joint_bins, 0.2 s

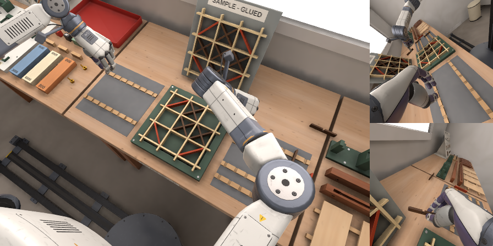R joints 88 15 -100 72 53 -101 147, 684 -143 73, 34 0 -94, 10 -99 4, 0, tips 15 39 125, 17 54 126, 6 43 69, -9 40 62, -20 38 55. L joints 90 62 -87 76 126 -83 -76, 550 349 138, 0 -1 -100, -2 100 -1, 17, tips 15 -31 124, 24 -62 125, 6 -62 125, -10 -40 66, -21 -39 59. Torso joints 658. Camera 262 -197 740, 36 27 -89, 52 -85 -5

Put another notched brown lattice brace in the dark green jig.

131 142 125 164 120 143 112 0 128 128 128 128 128 128 128 128 128 128 128 128 128 128 128 128 128 128 128 128 128 128 44 128 128 128 128 128 128 128 128 128 128 128 128 128 128 128 128
